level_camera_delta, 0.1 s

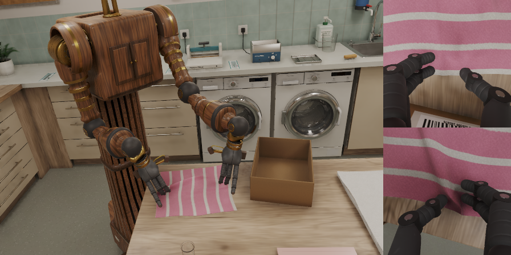R -194 809 1033, 34 93 12, 26 3 -96, 20, tips 0 -9 145, 23 29 147, 0 29 146, -23 102 130. L 71 785 1039, -23 97 -1, 9 3 100, 38, tips 0 29 145, 23 -27 147, 0 -27 147, -23 -102 129. Camera 827, -4 47 88, 100 9 0

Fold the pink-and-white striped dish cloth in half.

R500502499500500500493t500508499i500500500m500499500r500504496 L501501500500500500501t500501500i500500500m500500500r500500500
